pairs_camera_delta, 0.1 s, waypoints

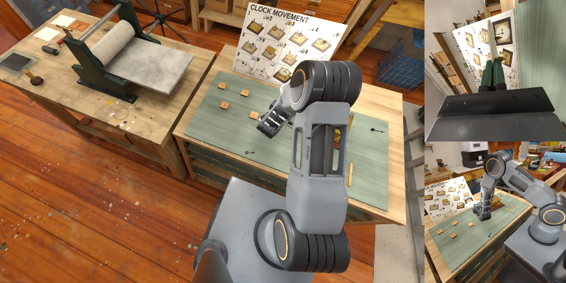R 327 -175 781, 61 -63 48, -10 54 83, 2. Base. Camera 729, 0 -44 -90

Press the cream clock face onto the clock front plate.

position x=+58 y=+25 z=-43 rotation rx=+2.6 ry=+3.3 rz=+2.2 grip=-2 | base forward=+1 left=+0 turn_left=+0.0
